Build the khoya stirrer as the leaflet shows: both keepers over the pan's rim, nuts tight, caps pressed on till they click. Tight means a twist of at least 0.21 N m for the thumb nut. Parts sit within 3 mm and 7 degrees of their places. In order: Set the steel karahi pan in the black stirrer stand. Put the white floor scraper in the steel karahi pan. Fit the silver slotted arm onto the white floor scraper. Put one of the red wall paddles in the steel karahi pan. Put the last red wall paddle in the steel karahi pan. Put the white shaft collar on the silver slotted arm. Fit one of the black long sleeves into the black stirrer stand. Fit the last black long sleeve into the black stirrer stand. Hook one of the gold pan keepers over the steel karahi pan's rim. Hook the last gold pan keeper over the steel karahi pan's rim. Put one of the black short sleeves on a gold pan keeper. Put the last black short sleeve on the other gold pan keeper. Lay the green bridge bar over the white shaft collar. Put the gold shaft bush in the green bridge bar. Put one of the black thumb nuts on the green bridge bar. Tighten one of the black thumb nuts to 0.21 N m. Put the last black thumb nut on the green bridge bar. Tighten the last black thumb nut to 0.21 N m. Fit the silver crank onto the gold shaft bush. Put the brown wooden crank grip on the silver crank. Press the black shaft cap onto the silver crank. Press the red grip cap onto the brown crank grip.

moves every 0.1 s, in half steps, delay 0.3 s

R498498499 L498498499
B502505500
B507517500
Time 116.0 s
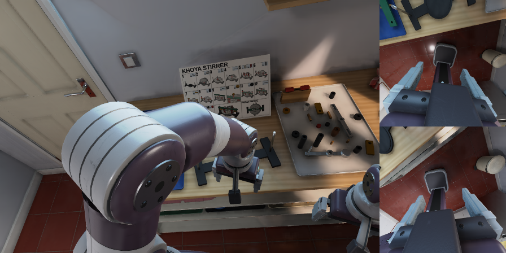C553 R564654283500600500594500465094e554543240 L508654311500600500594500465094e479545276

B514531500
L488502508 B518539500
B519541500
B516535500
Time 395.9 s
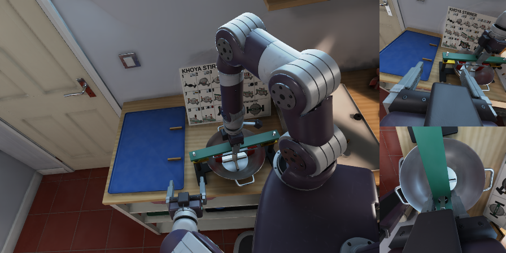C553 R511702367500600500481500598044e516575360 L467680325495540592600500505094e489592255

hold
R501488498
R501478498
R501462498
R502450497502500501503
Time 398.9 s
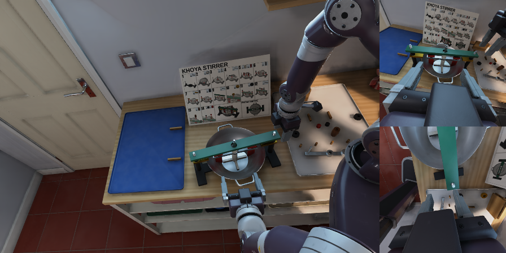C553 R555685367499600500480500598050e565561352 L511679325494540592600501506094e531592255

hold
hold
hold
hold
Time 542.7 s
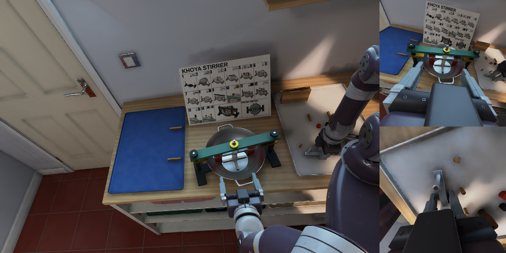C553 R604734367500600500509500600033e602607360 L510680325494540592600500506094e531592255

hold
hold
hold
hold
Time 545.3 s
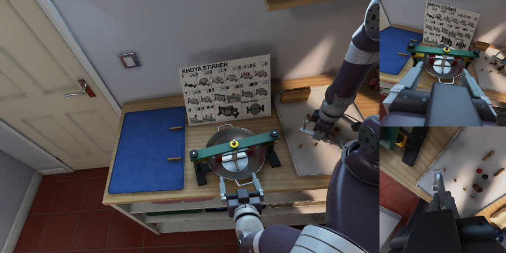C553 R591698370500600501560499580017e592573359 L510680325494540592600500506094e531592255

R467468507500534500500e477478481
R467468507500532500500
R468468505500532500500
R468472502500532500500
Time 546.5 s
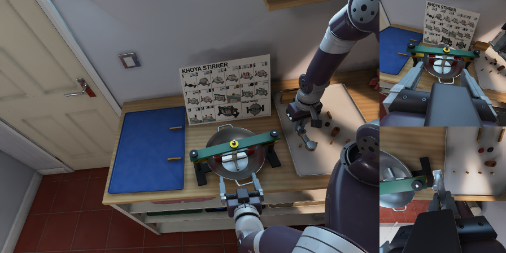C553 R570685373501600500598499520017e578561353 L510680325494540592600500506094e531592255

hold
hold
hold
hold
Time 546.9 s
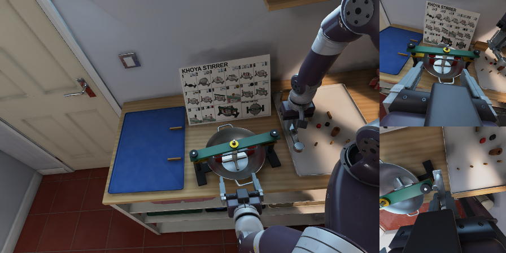C553 R565684373500600500600500503017e574561352 L510680325494540592600500506094e531592255

hold
R502496497
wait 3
R487496497500514500500
R473494496500528500500
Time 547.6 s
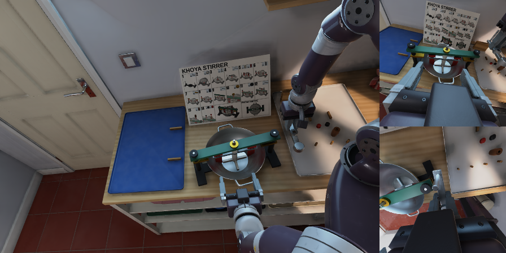C553 R565684373500600500600500503017e574561352 L510680325494540592600500506094e531592255

R468492495499532502500
R470494496499532502500
R468494498500532500500
R467494499500532500500
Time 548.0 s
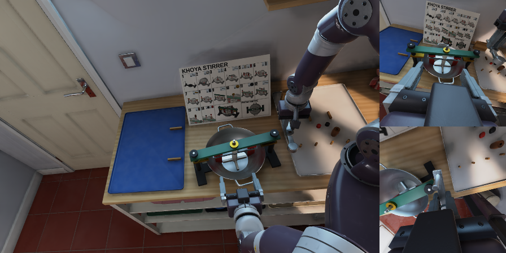C553 R561684373500600500599500490017e573561351 L510680325494540592600500506094e531592255

R468492498499532502500
R470492496500532503500
R468492498502532501500
R470494499500530500500
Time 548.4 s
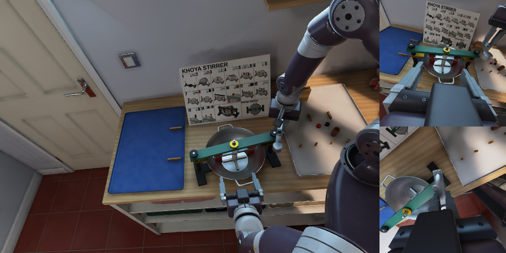C553 R554683373501600500594499466017e569561350 L510680325494540592600500506094e531592255

R471494498499532502500
R470492496499532502500
R470492496500532500500
R468494495502532501500
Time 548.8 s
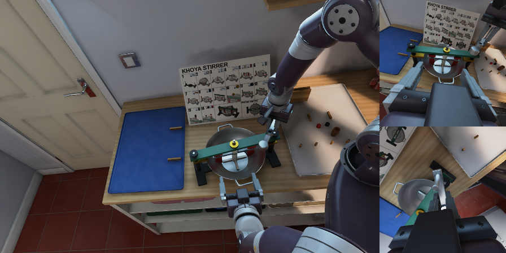C553 R547682373500600500583500444017e565561350 L510680325494540592600500506094e531592255

R467496494502532501500
R465498493499530502500
R463498491499530502500
R462496490500532500500
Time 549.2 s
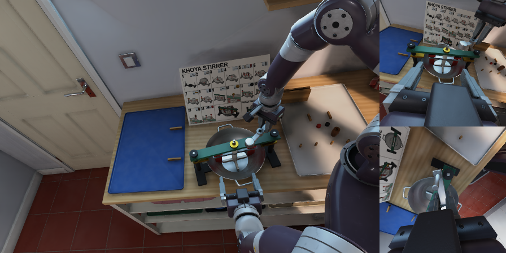C553 R540681372500600500567500426017e562562349 L510680325494540592600500506094e531592255

R462496490502532501500
R462496490500532503500
R462498490499532502500
R465500493499528502500
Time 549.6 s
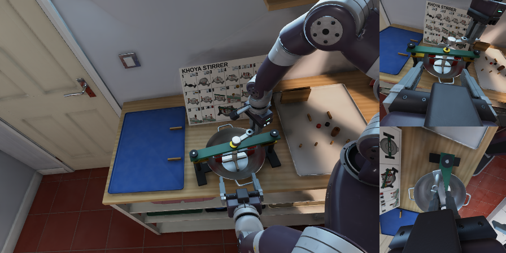C553 R532681371501600500547500412017e557563348 L510680325494540592600500506094e531592255

R468502492502524501500
R472504493502520501500
R481508492
R488510496499504502500
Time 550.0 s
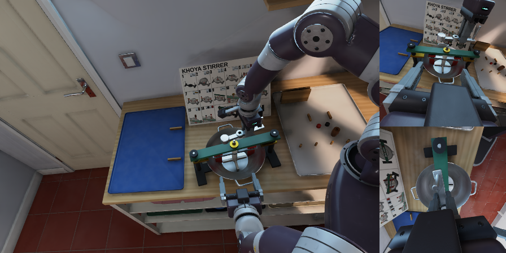C553 R524682370500600500527500404017e553565347 L510680325494540592600500506094e531592255

R495512496
R500512497
R501510498
R502508497
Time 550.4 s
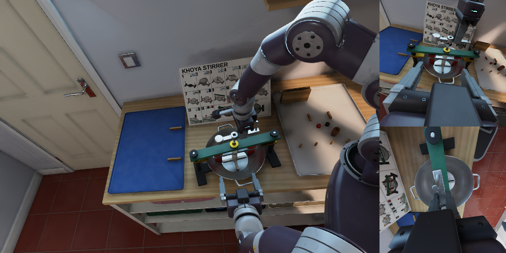C553 R519684369500600500519500402017e549567347 L510680325494540592600500506094e531592255

R502506497
R500504497
hold
hold
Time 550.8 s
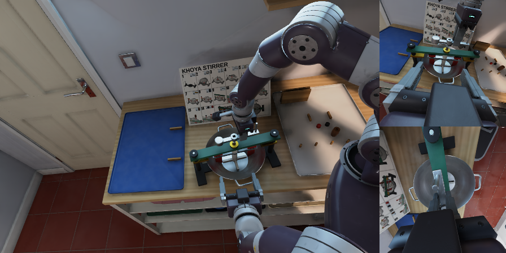C553 R519687369500600500519500402017e548569348 L510680325494540592600500506094e531592255

R502496497
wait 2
R502498497
R502500497
R502504497
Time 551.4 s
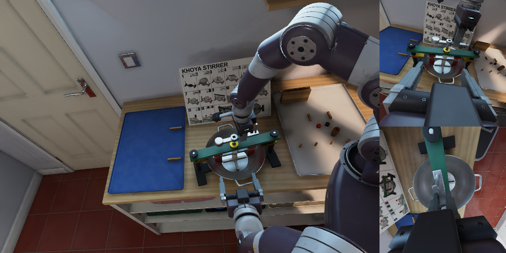C553 R519688369500600500519500402017e548570348 L510680325494540592600500506094e531592255

R501506498
R501506498
R502506497
R502504497
R500502497
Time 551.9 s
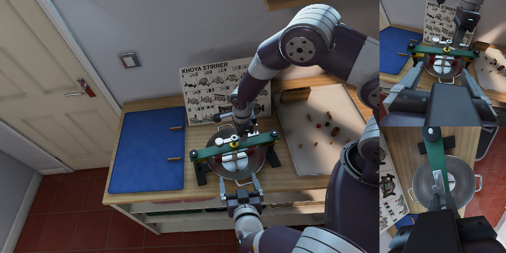C553 R519689369500600500519500402017e547571348 L510680325494540592600500506094e531592255

hold
hold
hold
R502496497502502501500
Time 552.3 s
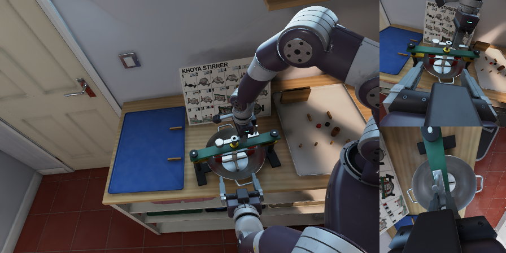C553 R519690369500600500519500402017e546572349 L510680325494540592600500506094e531592255

R501498496502504501500
R502498494500504500500
R502500494
R501502496500502500500
R501504498
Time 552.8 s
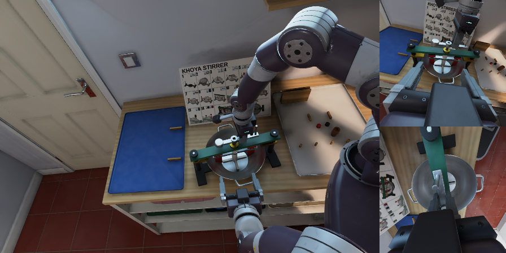C553 R519690369500600500518500402017e546572348 L510680325494540592600500506094e531592255

R501502498
R501500498
R500500497
hold
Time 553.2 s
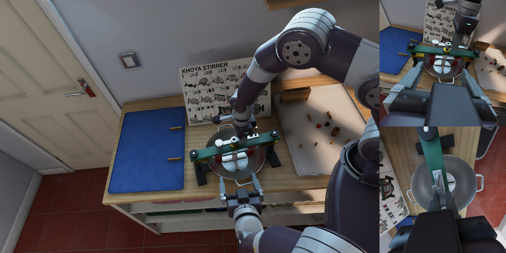C553 R519691368500600500517500401017e546572349 L510680325494540592600500506094e531592255

hold
hold
R501498498
R501500498
